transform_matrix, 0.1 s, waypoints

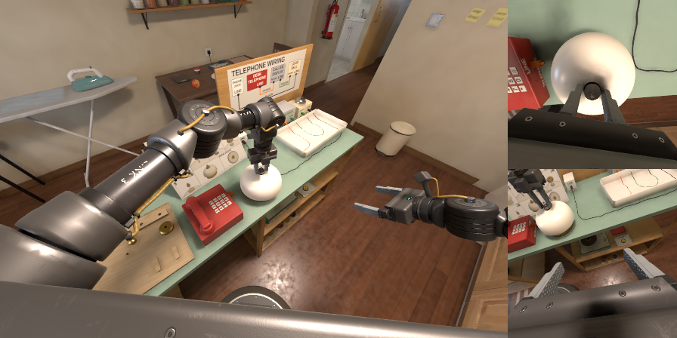R 453 -352 228, 61 47 -64, 61 -79 0, 110. L 621 11 144, 0 0 -100, 41 -91 -1, 36. Base. Head 5 49. Camera 128 5 709, 66 5 -75, 8 -100 0
right matrix: 0.511 0.610 0.605 0.453 0.389 -0.792 0.470 -0.352 0.767 -0.005 -0.642 0.228; gripper: 0.110
left matrix: 0.910 0.414 -0.004 0.621 0.414 -0.910 0.004 0.011 -0.002 -0.005 -1.000 0.144; gripper: 0.036
base: 0.000 0.000 0.000
head: 0.079 0.851

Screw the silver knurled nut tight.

right matrix: 0.507 0.615 0.605 0.452 0.395 -0.789 0.471 -0.352 0.767 0.000 -0.642 0.228
left matrix: 0.567 0.824 -0.001 0.621 0.824 -0.567 0.013 0.011 0.010 -0.008 -1.000 0.144
base: 0.000 0.000 -0.001
head: 0.094 0.854
